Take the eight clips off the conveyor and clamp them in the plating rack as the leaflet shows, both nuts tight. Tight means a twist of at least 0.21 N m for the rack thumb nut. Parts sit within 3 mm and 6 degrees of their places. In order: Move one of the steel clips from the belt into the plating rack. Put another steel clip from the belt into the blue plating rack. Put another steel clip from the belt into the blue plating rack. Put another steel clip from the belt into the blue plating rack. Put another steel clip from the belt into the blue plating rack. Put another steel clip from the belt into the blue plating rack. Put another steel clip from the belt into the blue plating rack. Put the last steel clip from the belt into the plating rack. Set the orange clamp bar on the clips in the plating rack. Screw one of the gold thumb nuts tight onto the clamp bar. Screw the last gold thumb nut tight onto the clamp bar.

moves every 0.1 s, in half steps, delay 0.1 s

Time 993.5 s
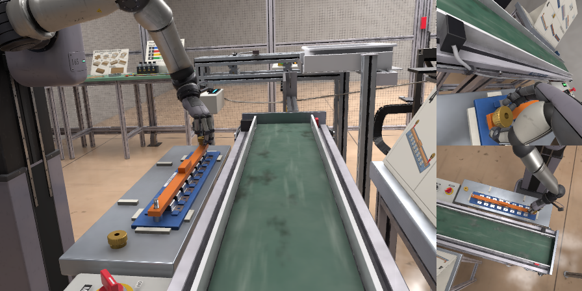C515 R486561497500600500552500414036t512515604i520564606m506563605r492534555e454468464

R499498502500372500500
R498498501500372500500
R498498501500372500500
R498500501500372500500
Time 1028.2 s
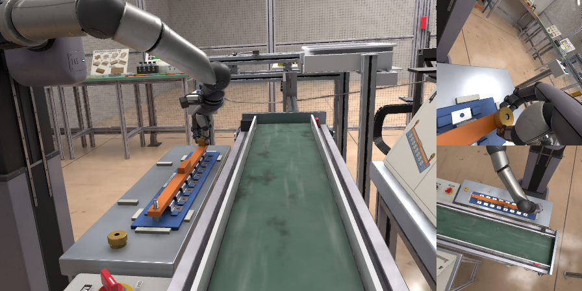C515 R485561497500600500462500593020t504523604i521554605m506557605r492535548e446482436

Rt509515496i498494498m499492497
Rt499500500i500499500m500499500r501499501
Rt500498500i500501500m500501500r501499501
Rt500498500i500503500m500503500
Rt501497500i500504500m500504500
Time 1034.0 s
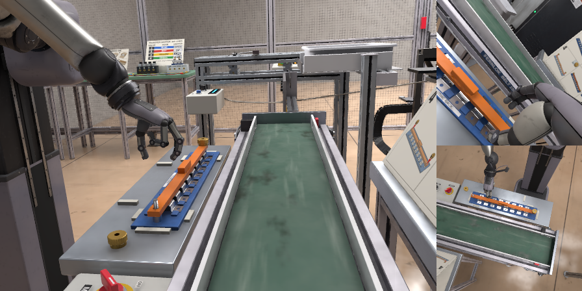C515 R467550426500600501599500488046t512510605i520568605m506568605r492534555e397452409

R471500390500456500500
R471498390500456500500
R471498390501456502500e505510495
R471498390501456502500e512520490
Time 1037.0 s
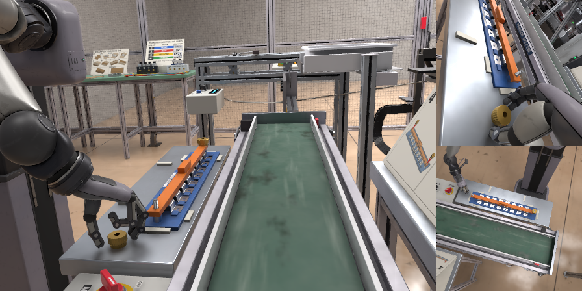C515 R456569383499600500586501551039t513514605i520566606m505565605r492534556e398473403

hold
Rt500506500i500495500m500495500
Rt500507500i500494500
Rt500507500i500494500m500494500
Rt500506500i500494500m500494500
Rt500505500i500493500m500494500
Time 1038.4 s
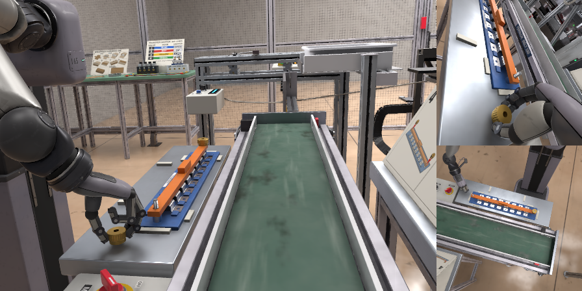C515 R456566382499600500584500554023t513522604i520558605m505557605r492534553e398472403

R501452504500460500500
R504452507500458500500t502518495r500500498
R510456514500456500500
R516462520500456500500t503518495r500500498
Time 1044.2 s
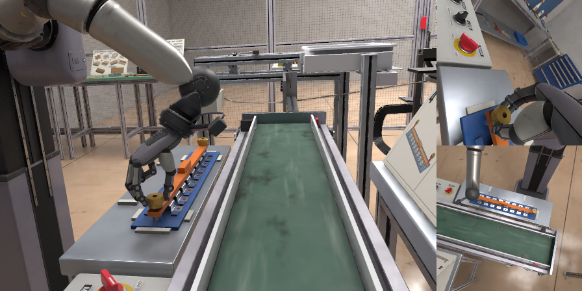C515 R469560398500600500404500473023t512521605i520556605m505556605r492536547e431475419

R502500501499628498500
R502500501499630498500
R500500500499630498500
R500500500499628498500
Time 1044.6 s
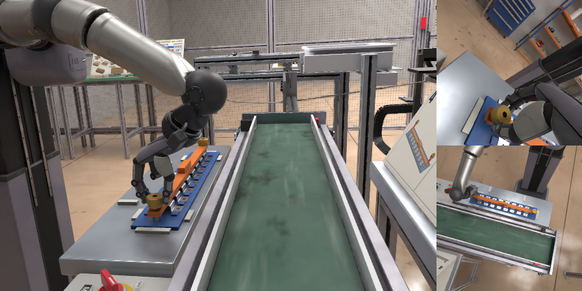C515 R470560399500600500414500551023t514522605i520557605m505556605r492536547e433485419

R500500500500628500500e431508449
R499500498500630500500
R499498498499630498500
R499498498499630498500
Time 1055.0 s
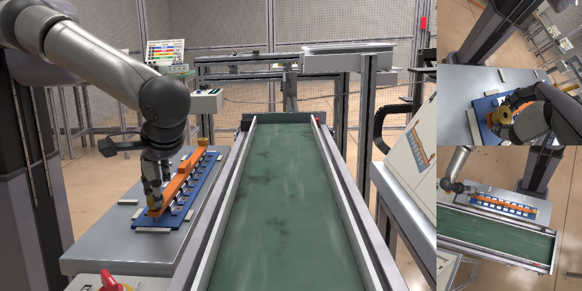C515 R470561398500600500476500597023t513521604i520556605m505556605r491536546e423487412

R498498499499630498500
R498498501499606498500
R499498502501562498500
R499498502
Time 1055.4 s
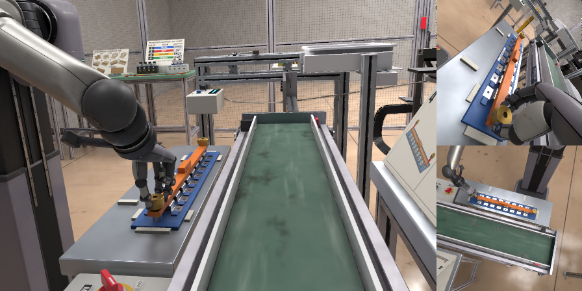C515 R470561398499600500547500588023t513521604i520557605m505557605r491536546e404483404

hold
hold
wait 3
R496498501498500501500
hold
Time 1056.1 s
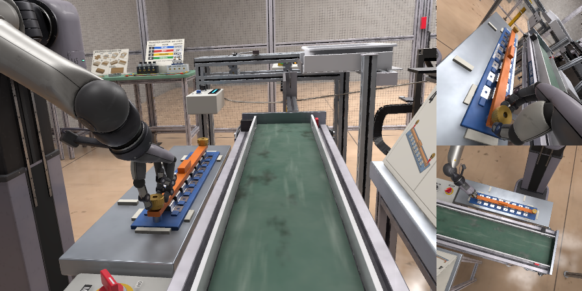C515 R470561398500600501551499586023t513521604i520557605m505557605r491536546e400483403

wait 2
Rt502508498i499496499m500496499
Rt500499500i500499500m500499500
Rt500498500i500502500m500501500
Rt500497500i500503500m500503500
Rt500497500i500504500m500504500
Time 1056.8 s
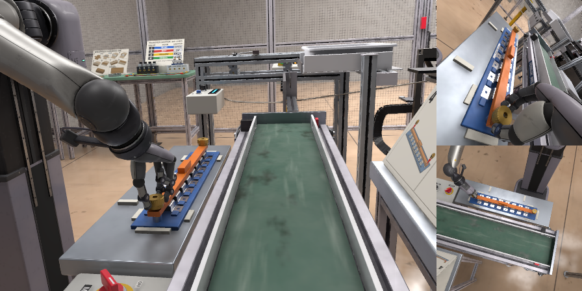C515 R470561398500600500551500586026t513519604i520558605m505558606r491536546e400483403

Rt500496500i500505500m500505500r500499502
Rm500505499r500499504
Rm500502500r500500505
Rr501499505
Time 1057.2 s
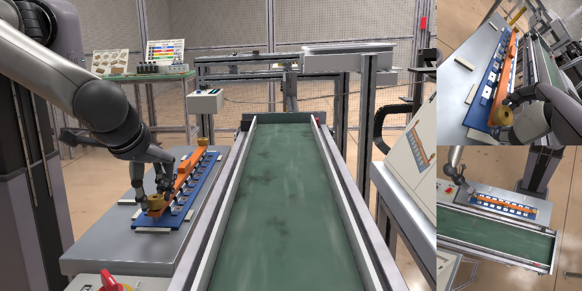C515 R469561398500600500551500586035t512516604i520563605m505564605r491535549e400483403

Rr501499504
R501498502500476500500r500499503
R501498502500434500500r500499503
R501498502500396500500
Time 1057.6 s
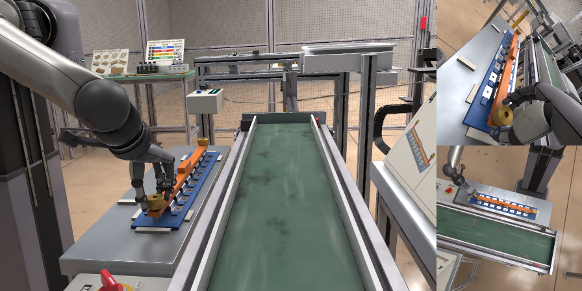C515 R469561398500600500544500590036t512515604i520564605m505564606r492534554e401483403

R501498504500378500500
R501498504500372500500
R499498504500372500500
R499498504501370502500
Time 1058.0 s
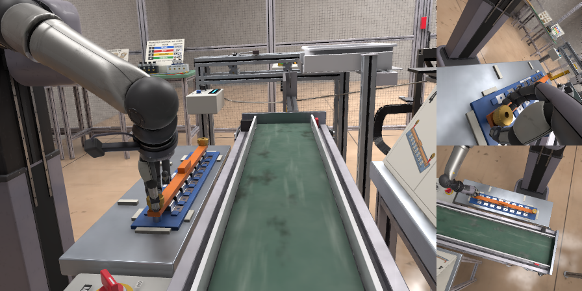C515 R470561398501600500471500596036t512515604i520564605m505564606r492534556e419486410

R499498504499370502500
R499498504498370501500
R499496502498372501500
R498496501498372501500
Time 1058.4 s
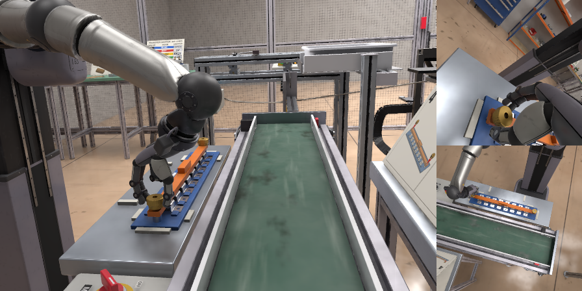C515 R470561398501600500411501545036t512515604i520564605m505564606r492534556e431487418

R498498501498372501500
R498498501500372500500
R499498502500372500500
R499498502500372500500
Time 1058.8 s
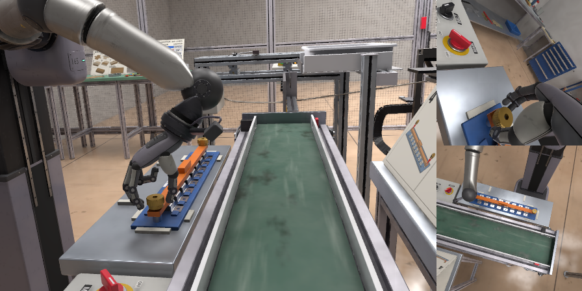C515 R470561398500600500406500467036t512515604i520564605m505564606r492534556e430479417

R499498502500372500500
R499498502500372500500
R499498504500372500500
R499498504500374500500
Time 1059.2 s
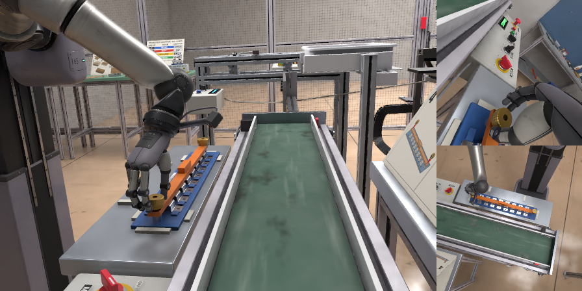C515 R469561397500600500459500409036t512515604i520564605m505564606r492534556e421471412

R499498504500374500500e403504459
R499498502500372500500
R499498502499372498500
R497498503499380498500
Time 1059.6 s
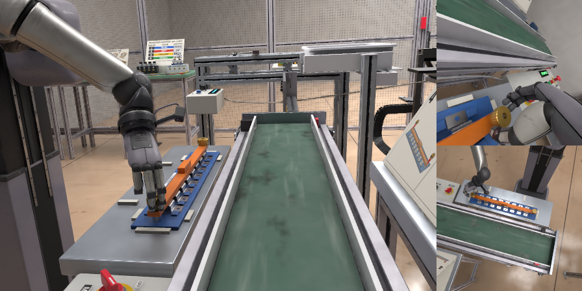C515 R469561398499600501537501407036t512515604i520564605m505564606r492534556e405470405

R499500504499394498500e402540486
R502502506499406498500e456496498
R503502503500408500500
R499500498500402500500
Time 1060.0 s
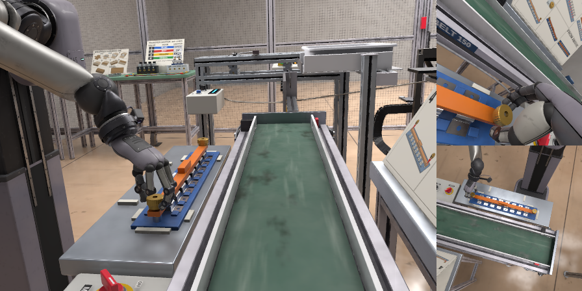C515 R469561399500600500587500450036t512515604i520564605m505564606r492534556e387475402

R500494494499394498500
R503492497499384496500
R505494505499376498500
R503498510502372501500
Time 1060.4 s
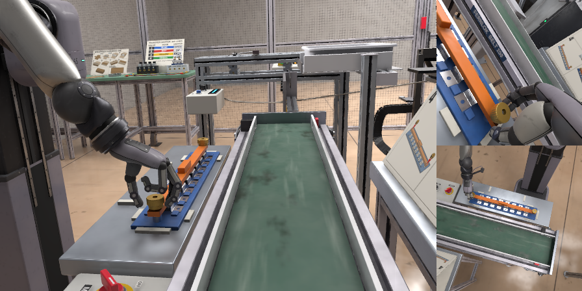C515 R469560397501600498599499515036t512515604i520564605m505564606r492534556e403458408

R498500509503370503500
R495500505501372504500e574560518
R495498504501372502500
R497498505501372502500
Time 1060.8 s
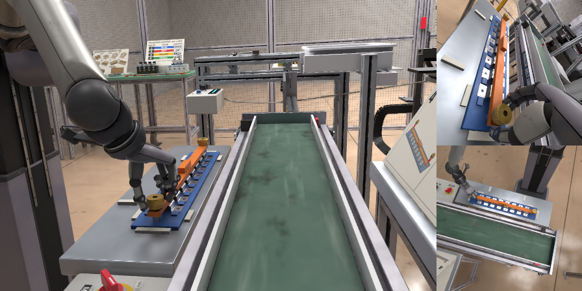C515 R469561398500600499557501582036t512515604i520564605m505564606r492534556e420463413

R497498505502386501500
R499498504502426501500
hold
hold
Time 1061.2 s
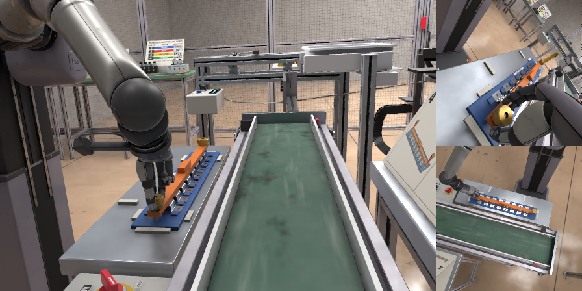C515 R469561398500600500499500600036t512515604i520564605m505564606r492534556e430475417

hold
hold
Rt500505500i499494500m500494500
R499498502
Rm500494500
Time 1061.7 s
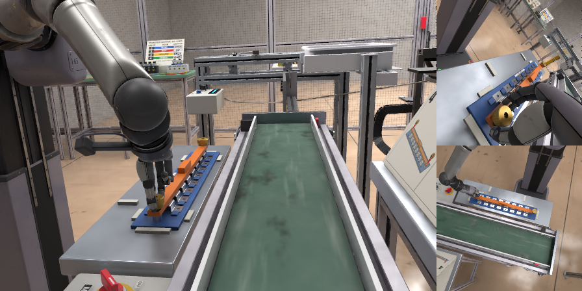C515 R469561398500600500497500600034t513516604i520563605m505563606r492534556e430476418

Rt500504500i500494500
Ri500494500m500500499
Rt500501500i500499500m500498499
Rt501507498i499497498m500494498r500500499
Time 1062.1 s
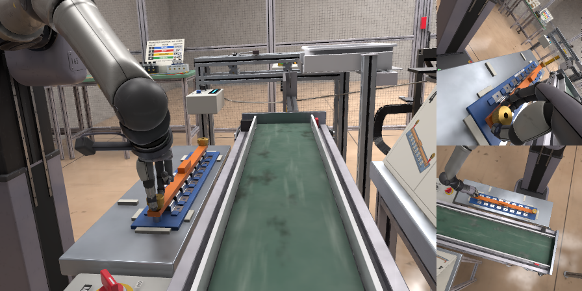C515 R469561398500600500498500600025t513520605i520557606m505559606r492534556e430476418

Rt501511497i499495498m500492498r500500497
R498498501500514500500i499494498
R498498501498554499500t501510498i500493499
R498498501498594499500t501511498m500492498r500500498e454440478
R498498501499618498500t501512497i499493498r500500498
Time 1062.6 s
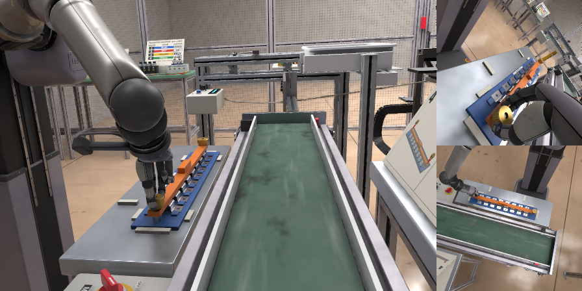C515 R469561398500600500509500600023t513521604i520557605m505558605r492534553e429474417

R498498501502628499500t501514496i498492498m499491497r500500498
R500498500502630499500t502515496i498491498m499490497r500500498e432436482
R500498500500630500500r500500498
R500498500500630500500m500491497r500500498
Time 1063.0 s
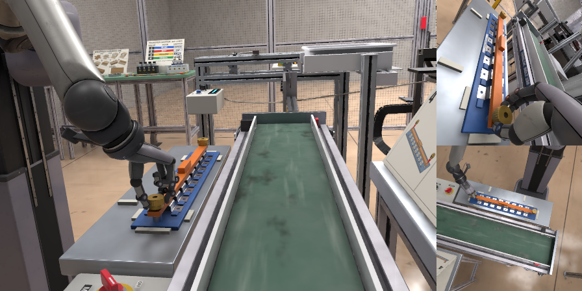C515 R469561398501600500575500566023t513522604i520557605m505557605r492534551e417461412

R498500499500628500500m500492497r500501498
R496500501501622502500e364556447
R497500503501614504500
R499500504501608502500
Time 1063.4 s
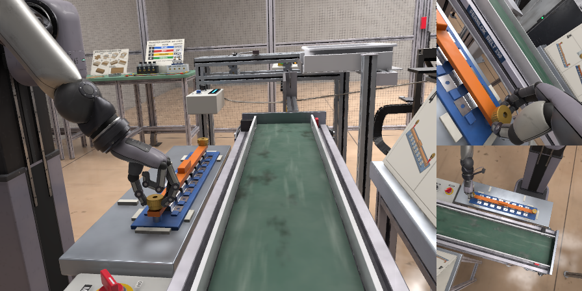C515 R469561398501600500600499492022t514521604i520557606m505556605r492534548e398461406

R498500501498606501500i498491497r500501499
R497498497498608501500
R497498497498616501500
R500500500496622501500
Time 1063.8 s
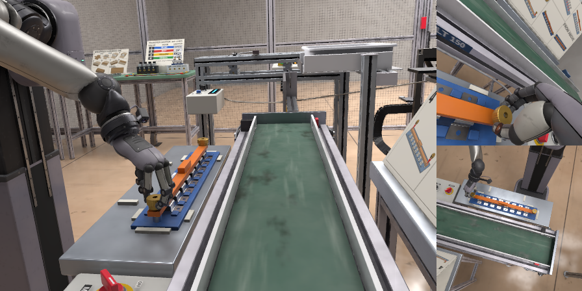C515 R469561398500600501573501431022t513522604i520557606m505556605r492535547e390476402

R501500502496626501500
R501498502498628501500t500517495m500494498r500501500
R500498500498628501500
R498498501498628501500
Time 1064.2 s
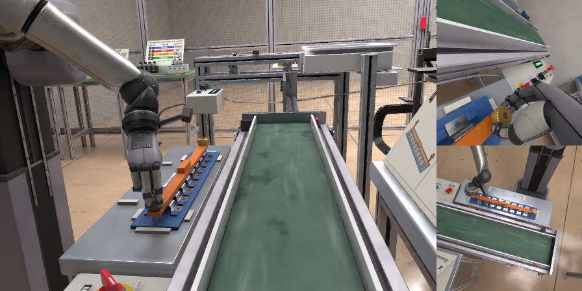C515 R469561398500600501503501400022t513521604i520556605m505555605r492536547e410470407

R498498501498628501500
R499498502500628500500
R499498502500628500500
R499498502500628500500
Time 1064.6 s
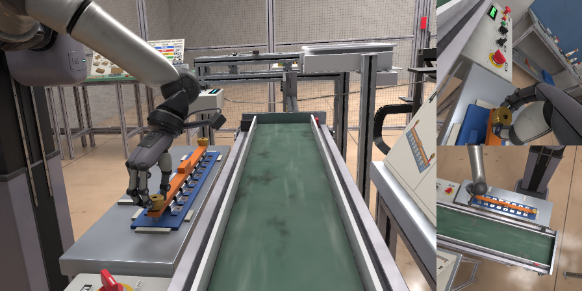C515 R469561398500600500430500428022t512521604i520555605m505556605r492536547e424473414

R499498502500628500500
R499498502500628500500
R499498502500628500500
R499498502500628500500
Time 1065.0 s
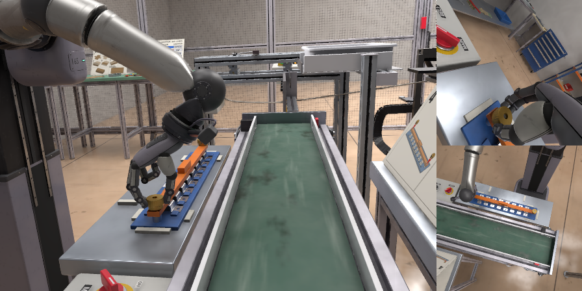C515 R469561398500600500400500501022t511521604i520556605m505556606r492536547e431481418

R499498502500628500500
R499498502500628500500
R498498501500628500500
R500498500500628500500
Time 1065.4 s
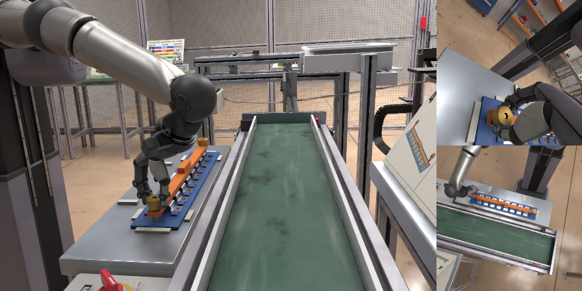C515 R469561398500600500432500573022t511521604i520556605m505556606r492536547e429488417

R500498500500628500500t504516495i499492498m500492497
R500498500500628500500
R498498501500628500500
R499498502502608499500
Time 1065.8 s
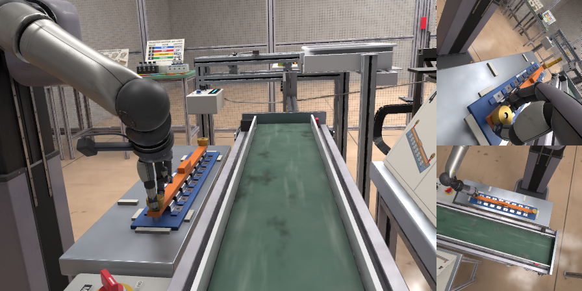C515 R470561398500600499505501600022t512522604i520557605m505557606r492536547e414485407

R499498502501566498500
R499498504499528498500
hold
hold
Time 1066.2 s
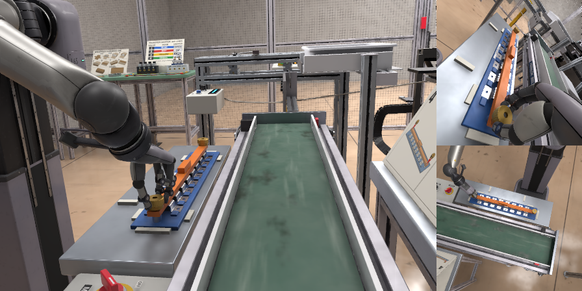C515 R469561398500600501551499586022t513522604i520557605m505557606r492536547e400483403

hold
Rt501509498i499495499m500496499
Rt500501500i500499500m500499500
Rt500499500i500501500m500501500
Rt500498500i500503500m500503500
Rt500497500i500504500m500504500
Rt500495500i500506500m500506500r500499502
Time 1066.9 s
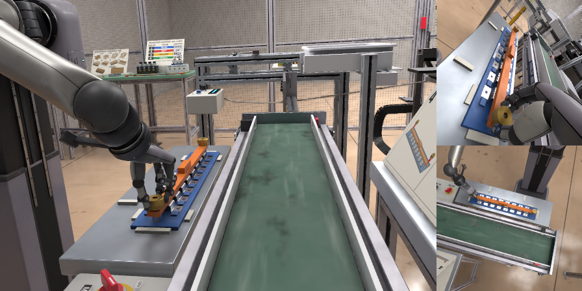C515 R469561398500600500552500586026t512519604i520558606m505558606r492536547e400483403

Rr500499504
Rt500498500r500499504
Rm501501499r500499505
Rr500499504
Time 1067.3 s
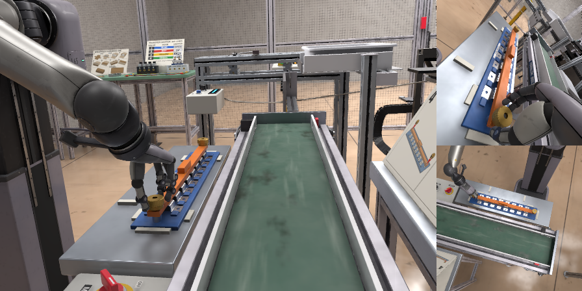C515 R469561398500600500552500586036t512515604i521564606m505564606r492535550e400483403

R500498500500480500500i499500500r500499504
R500498500500438500500
R501500502500398500500
R501498504500378500500
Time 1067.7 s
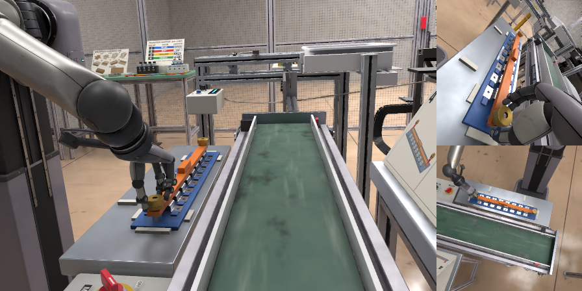C515 R469561398500600500539500592036t512515604i520564606m506564605r492534555e404483404

R501498504500372500500
R499498504500372500500
R499498504500372500500
R499498504499370502500
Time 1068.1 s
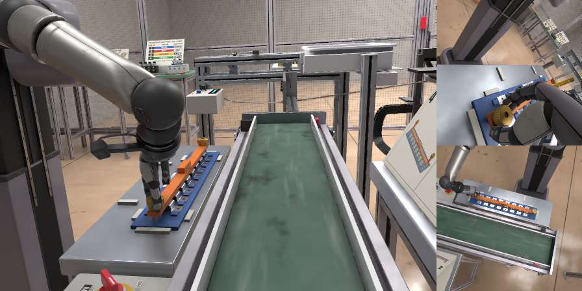C515 R469561398501600500464500593036t512515604i520564606m506564605r492534555e423488412

R499498502499370502500
R499496502498370501500
R498496501498372501500
R498496501498372501500
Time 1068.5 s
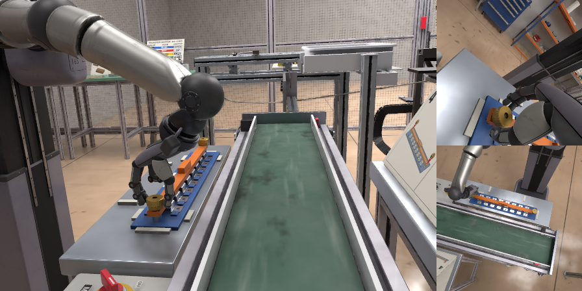C515 R470561398500600501408500538036t512515604i520564606m506564605r492534555e431486418

R498498501500372500500
R499498502500372500500
R499498502500372500500
R499498502500372500500
